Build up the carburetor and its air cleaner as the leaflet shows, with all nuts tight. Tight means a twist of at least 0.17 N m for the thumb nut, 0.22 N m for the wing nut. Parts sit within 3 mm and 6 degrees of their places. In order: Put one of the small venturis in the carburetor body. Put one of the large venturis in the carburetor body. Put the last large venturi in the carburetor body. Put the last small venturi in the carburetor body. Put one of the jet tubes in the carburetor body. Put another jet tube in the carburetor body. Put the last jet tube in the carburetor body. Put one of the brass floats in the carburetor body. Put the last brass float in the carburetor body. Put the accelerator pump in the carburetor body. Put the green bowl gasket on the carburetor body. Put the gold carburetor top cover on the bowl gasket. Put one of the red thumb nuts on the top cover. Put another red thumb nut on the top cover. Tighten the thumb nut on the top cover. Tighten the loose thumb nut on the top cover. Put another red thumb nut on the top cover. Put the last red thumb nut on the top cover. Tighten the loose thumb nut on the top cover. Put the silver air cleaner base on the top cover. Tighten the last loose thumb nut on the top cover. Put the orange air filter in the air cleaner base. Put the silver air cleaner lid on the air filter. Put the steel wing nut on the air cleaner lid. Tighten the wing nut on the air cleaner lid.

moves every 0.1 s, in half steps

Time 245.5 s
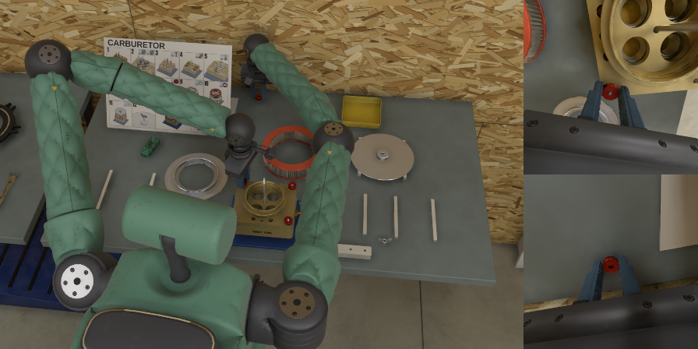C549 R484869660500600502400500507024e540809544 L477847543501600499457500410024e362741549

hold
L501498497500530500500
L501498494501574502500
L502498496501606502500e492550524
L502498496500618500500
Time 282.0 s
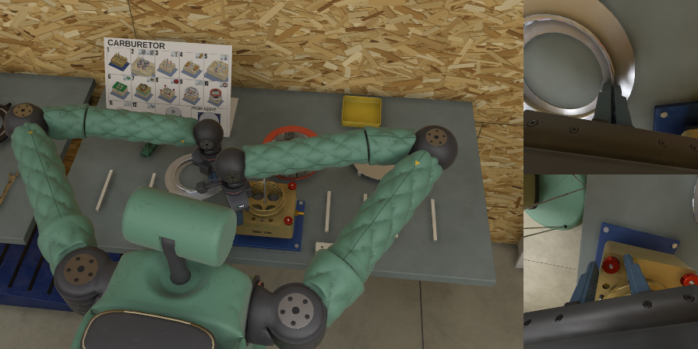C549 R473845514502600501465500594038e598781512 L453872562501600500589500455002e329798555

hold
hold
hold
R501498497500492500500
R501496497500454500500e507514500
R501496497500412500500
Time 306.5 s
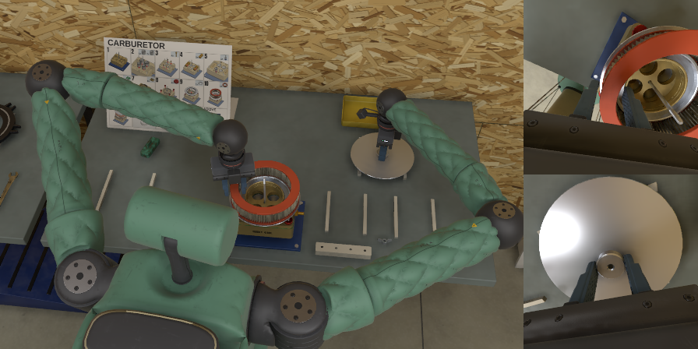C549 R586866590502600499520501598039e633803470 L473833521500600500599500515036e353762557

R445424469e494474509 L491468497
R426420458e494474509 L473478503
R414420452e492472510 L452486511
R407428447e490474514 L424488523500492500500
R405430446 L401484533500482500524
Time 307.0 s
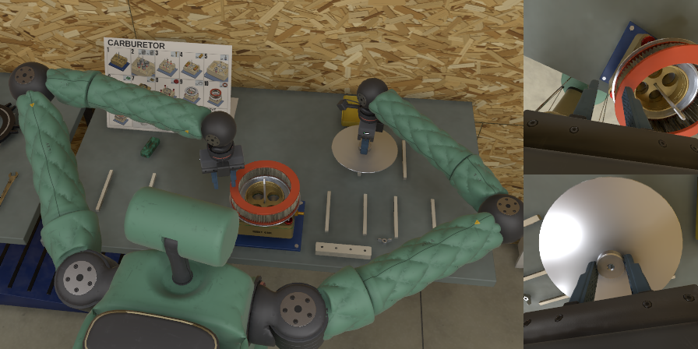C549 R567846579502600500520500598039e633795470 L464827524500600500598500518036e341762552

R405430441 L393478538500466500500e384520446
R405428441 L393480538500454500500e387520439
R408422439 L398478535500450500500e399518436
R412420441500496500500 L409480530501454502500e410518442
R418422439500480500500 L428484522501464502500
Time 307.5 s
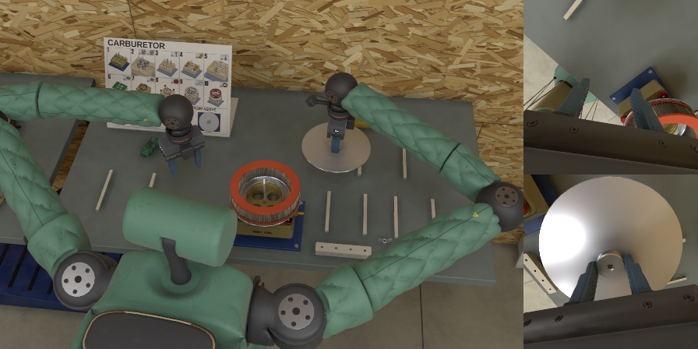C549 R544828564502600500520500598039e631787472 L438822534501600500585499552060e312766535

R419426437498460501500 L446490517500476500500
R414434433498446501500 L469498511500486500500
R413450428498440501500 L487506506
R409466426498436501500e474480537 L497506502501498502500
R404476422498434501500e469480543
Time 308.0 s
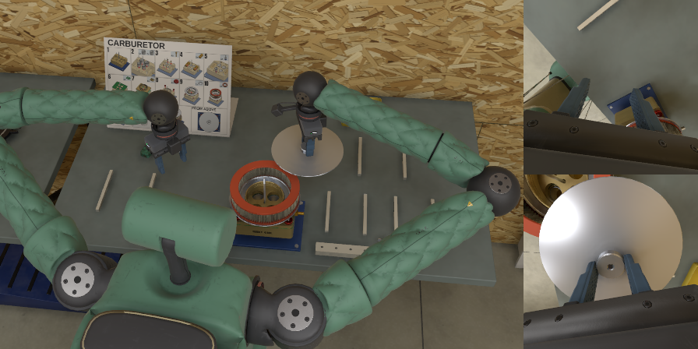C549 R521814548502600500474500596039e626780479 L430822537500600500578500562060e304769530

R400488423498436501500e463484552
R403498428498440501500
R414504437500460500500
R428506443501480502500
R445504455499492503500
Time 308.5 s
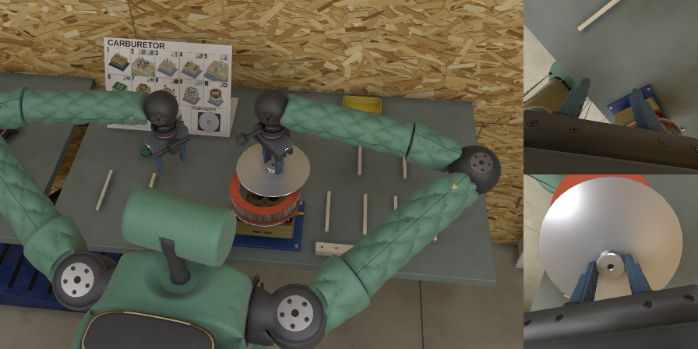C549 R497814531502600501437500578039e616775491 L430822537500600501578500562060e304769530

R464504469
R482508483
R496512493
R501508497
hold
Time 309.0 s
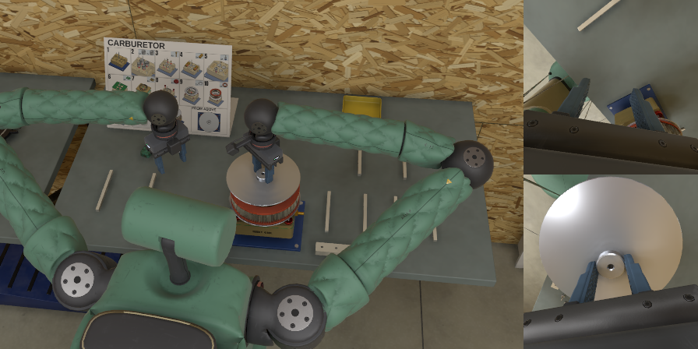C549 R492817527501600501436500577039e614776494 L430822537500600501578500562060e304769530

hold
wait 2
R503494498 L502496496
hold
R502496496
R502496496
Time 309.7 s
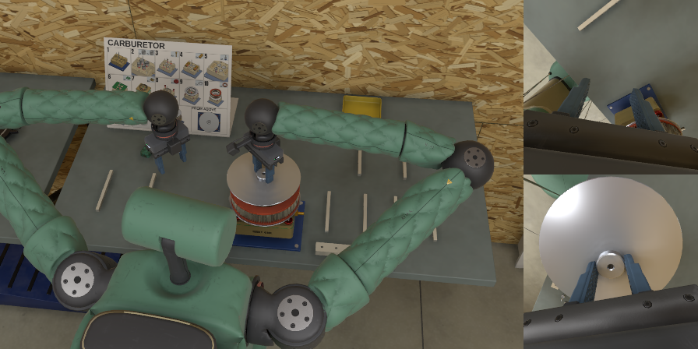C549 R492817527501600501436500577039e614776494 L430822537500600501578500562060e304769530

hold
hold
R502498499
R501500502
R502502503
R501504502
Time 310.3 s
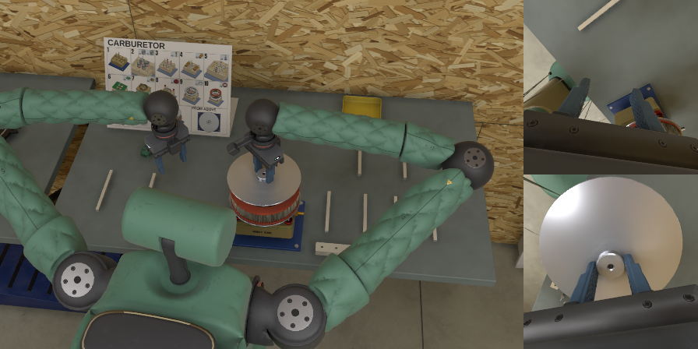C549 R492817527501600501436500577039e614776494 L430822537500600501578499562060e304769530

R502508499
R501510497
R501508497
R500508500
R500506500
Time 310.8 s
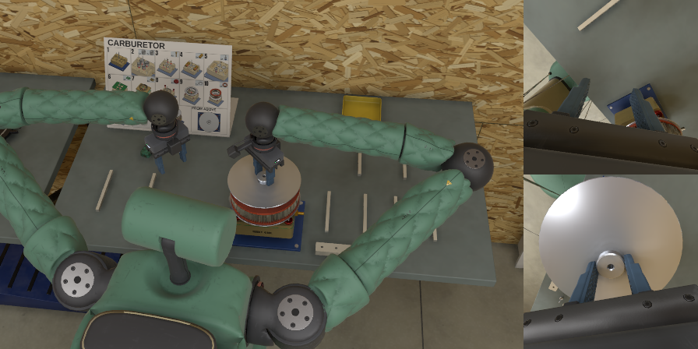C549 R492821527501600500436500577039e614778494 L430822537500600501578499562060e304769530

R500508500
R502508499502500499500 L502498499
R502508499
R502506499
R502508499
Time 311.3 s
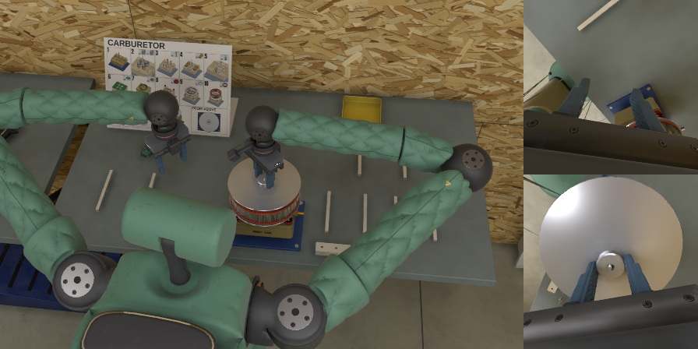C549 R492824527502600500436501577039e614780495 L430822537500600501578500562060e304769531

R502508499
R502508499
R503506498500500500515
R503502498500500500511
hold
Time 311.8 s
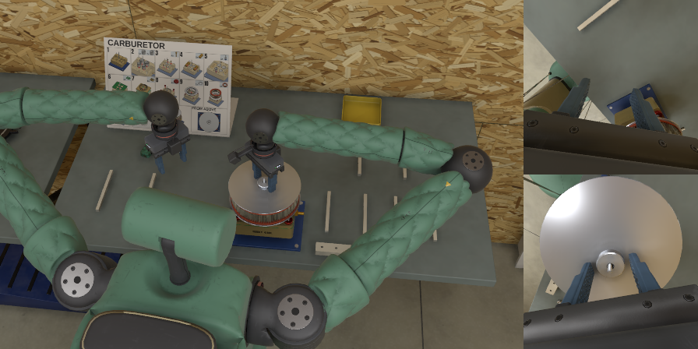C549 R493826528502600500436501577053e615781495 L430822537500600501578499562060e304769531

R501498497
hold
hold
R501498497500500500506
hold
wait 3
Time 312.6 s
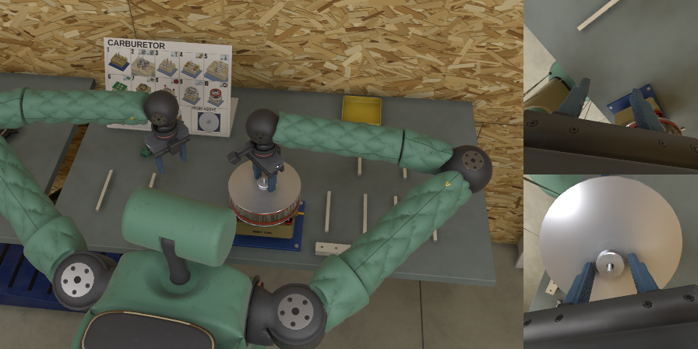C549 R493826528502600500436501577050e615781495 L430822537500600501578500562060e304769530

R501480497
R501464497
R501460497e498480497
R503466498
R519474504
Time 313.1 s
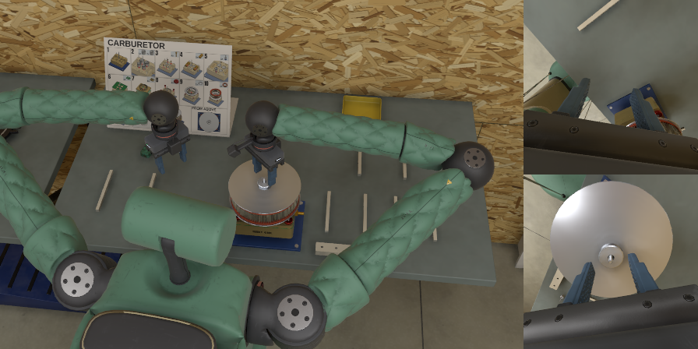C549 R493819528502600501436501577050e614777494 L430822537500600501578499562060e304769531

R541482511
R571492515
R595500513500502500500
R614512501500510500500
R619520487502520499500
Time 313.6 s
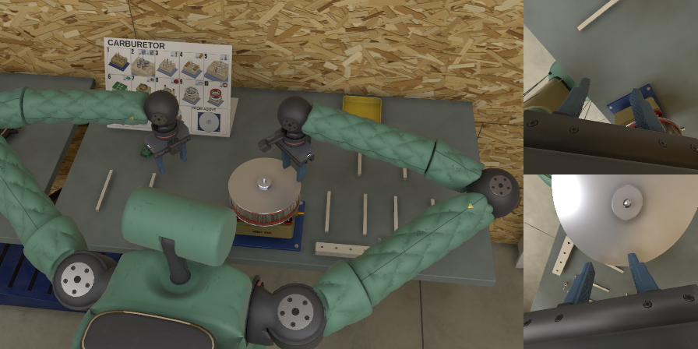C549 R515819530501600500439501580050e627782478 L430822537500600501578500562060e304769531

R616532475502534499500e565538386
R612544466502548499486e563542378
R606552457502552499500e554546377
R610558452499554498500e549546368
R606564450499554498500
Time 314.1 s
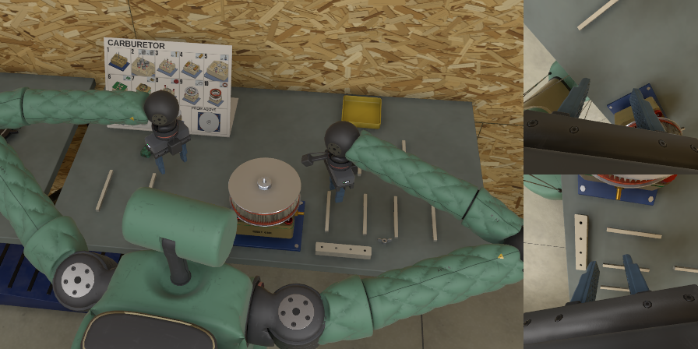C549 R542831521502600500473500596036e642793444 L430822537500600501578499562060e304769530

R605568451501554497500
R597568454502538499500
R593568459500520500500
R591568470
R586568481
